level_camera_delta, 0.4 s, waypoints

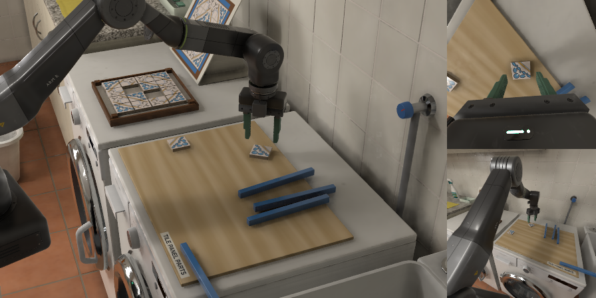R 87 863 1423, 0 100 1, 96 0 -27, 62. Base. Camera 928, -1 54 84, 100 1 0

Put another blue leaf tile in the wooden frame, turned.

R498532501499501500500 B500500500
